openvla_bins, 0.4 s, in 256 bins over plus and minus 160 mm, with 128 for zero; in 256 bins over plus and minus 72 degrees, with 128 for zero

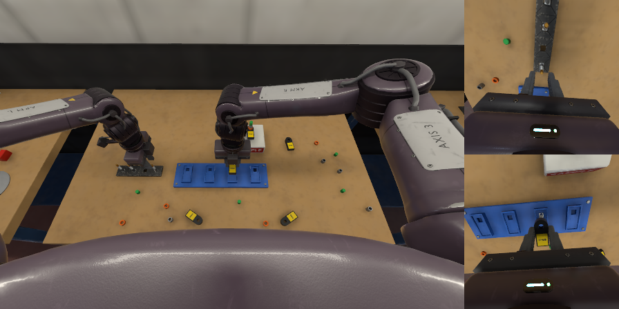R 2 32 678, 0 50 87, 100 0 0, 27. L -308 28 699, 0 50 86, 0 -86 50, 26. Base. Head 0 60. Camera 702, 0 -50 -86

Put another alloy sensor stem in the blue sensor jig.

128 132 133 128 128 128 0 128 134 138 128 128 128 61 128 128 128 128 128
